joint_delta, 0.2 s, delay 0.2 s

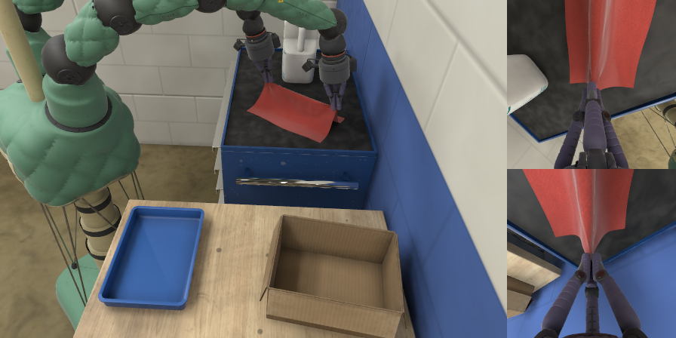R joints 26 39 20 50 -29 55 38, 633 -532 1054, 10 -16 -98, 79 62 -2, 4. L joints -39 69 5 59 -25 47 1, 594 -281 1054, 24 -14 -96, -78 -61 -11, 3. Torso joints 355. Camera -200 -1089 1677, 50 55 -67, 75 -67 0

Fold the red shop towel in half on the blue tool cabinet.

R491318597641441458829496 L526456503535451390248497
